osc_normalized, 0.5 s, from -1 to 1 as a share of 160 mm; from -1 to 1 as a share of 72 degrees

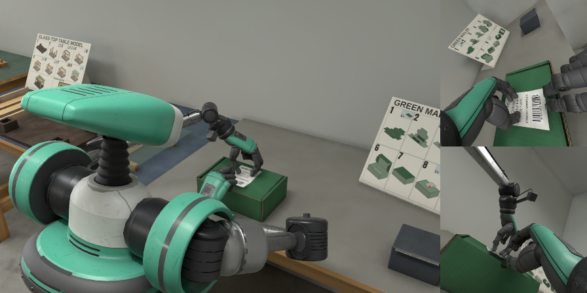R 501 -3 909, 92 -3 -40, 40 -1 92, 15, tips 15 31 124, 23 62 126, 6 62 125, -10 40 66, -21 39 60. L 598 -5 893, 2 -1 -100, -45 89 -2, 28, tips 11 -27 123, 23 -70 125, 6 -70 124, -10 -41 64, -21 -39 59. Base. Camera -417 -610 1629, 72 50 -48, 56 -83 -2

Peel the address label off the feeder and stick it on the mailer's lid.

[0.079, -0.222, 0.111, 0.002, 0.113, 0.001, 0.67, 0.000, 0.000, 0.000, 0.000, 0.000, 0.000, 0.000, 0.000, 0.000, 0.000, 0.000, 0.000, 0.000, 0.000, 0.000, 0.000, 0.001, 0.018, 0.000, 0.000, 0.000, 0.34, 0.000, 0.000, 0.000, 0.000, 0.000, 0.000, 0.000, 0.000, 0.000, 0.000, 0.000, 0.000, 0.000, 0.000, 0.000, 0.000, 0.000, 0.000]
